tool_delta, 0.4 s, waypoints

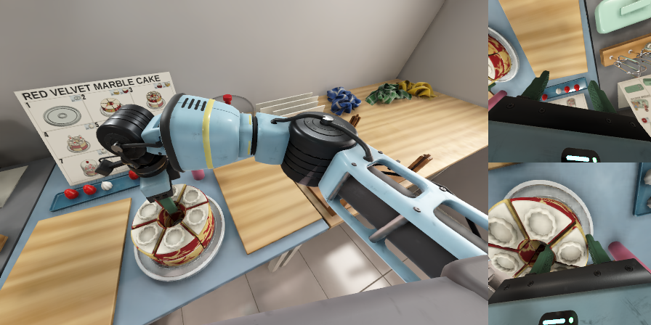R -192 372 228, 0 100 -1, -39 1 92, 60. L -496 232 137, 0 100 0, -99 0 13, 75. Base. Camera 459, 0 72 69, 100 0 0

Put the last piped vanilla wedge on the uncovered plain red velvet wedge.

R500500504500500500492 L500500500500500500500 B500500500
